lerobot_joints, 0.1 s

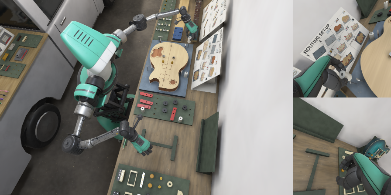R joints 114 92 -85 119 71 -86 51, 453 -416 207, 0 0 -100, 91 -42 0, 28, tips 15 25 124, 21 68 125, 4 69 125, -12 69 122, -27 71 109. L joints 94 62 -70 51 104 -74 -45, 601 503 144, 0 0 -100, -86 51 0, 18, tips 15 -29 124, 23 -62 125, 6 -62 125, -10 -43 56, -22 -42 51. Torso joints 231. Base. Camera 590 -599 1303, -17 40 -90, 97 22 -8
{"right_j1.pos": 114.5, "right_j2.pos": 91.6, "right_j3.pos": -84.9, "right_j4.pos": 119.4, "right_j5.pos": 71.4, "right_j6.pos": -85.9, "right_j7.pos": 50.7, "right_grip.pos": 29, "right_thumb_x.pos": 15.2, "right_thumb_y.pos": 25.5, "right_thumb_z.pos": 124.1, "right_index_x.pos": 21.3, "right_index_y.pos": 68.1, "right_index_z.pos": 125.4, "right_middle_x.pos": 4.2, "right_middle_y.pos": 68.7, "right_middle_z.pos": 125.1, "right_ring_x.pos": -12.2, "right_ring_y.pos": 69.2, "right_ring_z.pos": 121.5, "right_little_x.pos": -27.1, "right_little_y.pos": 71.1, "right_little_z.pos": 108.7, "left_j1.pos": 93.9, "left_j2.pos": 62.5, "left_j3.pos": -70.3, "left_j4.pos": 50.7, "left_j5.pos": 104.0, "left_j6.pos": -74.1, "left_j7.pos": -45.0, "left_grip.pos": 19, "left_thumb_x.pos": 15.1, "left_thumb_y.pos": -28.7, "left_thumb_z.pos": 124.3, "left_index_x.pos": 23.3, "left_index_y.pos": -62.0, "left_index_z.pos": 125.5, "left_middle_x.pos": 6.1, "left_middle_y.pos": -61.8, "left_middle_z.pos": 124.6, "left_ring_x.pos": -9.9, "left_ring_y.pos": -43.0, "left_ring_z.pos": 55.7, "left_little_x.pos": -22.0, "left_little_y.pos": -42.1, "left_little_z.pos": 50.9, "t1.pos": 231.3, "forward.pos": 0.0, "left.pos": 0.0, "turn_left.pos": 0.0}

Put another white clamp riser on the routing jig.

{"right_j1.pos": 114.5, "right_j2.pos": 91.6, "right_j3.pos": -84.9, "right_j4.pos": 119.4, "right_j5.pos": 71.5, "right_j6.pos": -85.9, "right_j7.pos": 50.7, "right_grip.pos": 29, "right_thumb_x.pos": 15.2, "right_thumb_y.pos": 25.4, "right_thumb_z.pos": 124.9, "right_index_x.pos": 20.5, "right_index_y.pos": 68.2, "right_index_z.pos": 125.4, "right_middle_x.pos": 4.4, "right_middle_y.pos": 68.8, "right_middle_z.pos": 124.9, "right_ring_x.pos": -12.2, "right_ring_y.pos": 69.8, "right_ring_z.pos": 121.6, "right_little_x.pos": -27.6, "right_little_y.pos": 71.6, "right_little_z.pos": 108.7, "left_j1.pos": 92.9, "left_j2.pos": 61.4, "left_j3.pos": -69.7, "left_j4.pos": 46.2, "left_j5.pos": 104.0, "left_j6.pos": -74.1, "left_j7.pos": -48.5, "left_grip.pos": 3, "left_thumb_x.pos": 16.1, "left_thumb_y.pos": -43.7, "left_thumb_z.pos": 120.4, "left_index_x.pos": 22.0, "left_index_y.pos": -55.8, "left_index_z.pos": 123.5, "left_middle_x.pos": 6.0, "left_middle_y.pos": -56.2, "left_middle_z.pos": 122.1, "left_ring_x.pos": -10.0, "left_ring_y.pos": -43.3, "left_ring_z.pos": 55.5, "left_little_x.pos": -21.3, "left_little_y.pos": -41.3, "left_little_z.pos": 50.7, "t1.pos": 231.3, "forward.pos": 0.1, "left.pos": -0.1, "turn_left.pos": 0.0}
